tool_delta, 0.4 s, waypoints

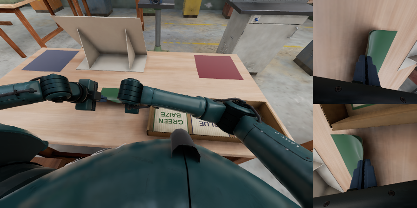R -97 407 333, -14 83 53, -6 53 -84, 2. L -239 405 344, 18 84 52, 6 -54 84, 2. Base. Head 10 52. Camera 444, 0 79 62, 100 0 0

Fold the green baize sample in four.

R500520500500500500501 L501479500500500500501 B500500500 E499500
